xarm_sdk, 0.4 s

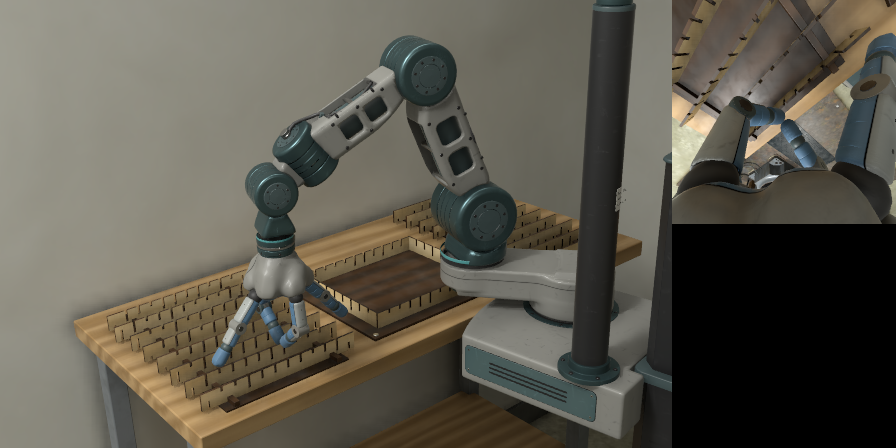R 367 379 70, 0 0 -100, -99 16 0, 0, tips 0 -11 151, 120 0 142, 0 7 149, -120 0 142. Base. Camera -581 1227 776, 64 -67 -37, -73 -68 -4
arm.set_servo_cartesian([367.0, 378.7, 69.9, 179.8, -0.2, -99.4])
arm.set_gripper_position(0)
arm.move_thumb(0.0, -11.4, 151.4)
arm.move_index(119.7, 0.0, 142.0)
arm.move_middle(0.0, 7.2, 149.0)
arm.move_ring(-119.6, 0.0, 142.1)
base.move(0.0, 0.0, 0.0)

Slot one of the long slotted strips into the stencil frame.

arm.set_servo_cartesian([367.1, 378.9, 70.5, 179.9, -0.1, -99.5])
arm.set_gripper_position(137)
arm.move_thumb(0.0, -22.1, 157.5)
arm.move_index(124.5, 0.0, 138.0)
arm.move_middle(0.0, 22.4, 157.3)
arm.move_ring(-124.5, 0.0, 138.0)
